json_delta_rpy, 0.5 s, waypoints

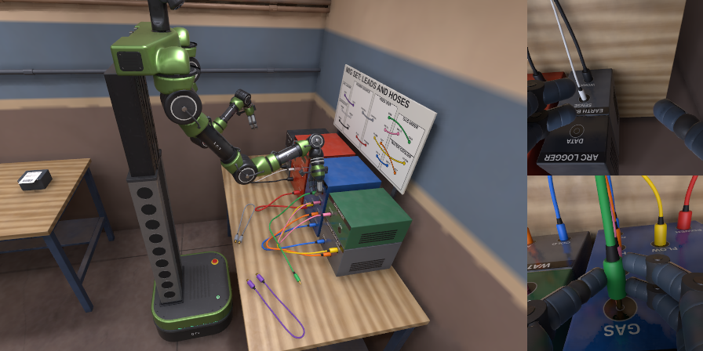R 639 -185 270, 6 1 -100, 2 100 1, 11, tips 0 -14 144, 12 14 146, -12 14 146. L 481 494 309, 34 -7 -94, 20 98 0, 60, tips 0 39 137, 12 -38 138, -12 -38 138. Base. Camera 145 -1143 1061, 20 80 -56, 98 -21 4

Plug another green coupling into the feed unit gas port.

{"right": {"position": {"x": 5.6, "y": 0.2, "z": 0.4}, "grip": 0.00, "thumb": {"thumb_x": 0.0, "thumb_y": 9.8, "thumb_z": -3.6}, "index": {"index_x": 0.0, "index_y": -9.4, "index_z": -3.6}, "middle": {"middle_x": 0.0, "middle_y": -8.4, "middle_z": -2.9}}, "left": {"position": {"x": 0.0, "y": -0.2, "z": 0.1}, "grip": 0.47, "thumb": {"thumb_x": 0.0, "thumb_y": -0.6, "thumb_z": -0.5}, "index": {"index_x": 0.0, "index_y": 0.6, "index_z": -0.4}, "middle": {"middle_x": 0.0, "middle_y": 0.7, "middle_z": -0.4}}, "base": {"forward": 0.0, "left": 0.2, "turn_left": 0.0}}
